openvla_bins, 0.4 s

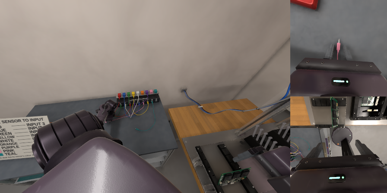R 300 232 254, 0 70 71, 24 69 -68, 110. L -331 216 850, -36 73 58, -30 -68 67, 30. Base. Head 42 45. Camera 1592, 0 -70 -71

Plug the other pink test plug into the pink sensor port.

128 128 128 128 128 128 255 128 128 128 128 128 128 0 128 128 128 128 128
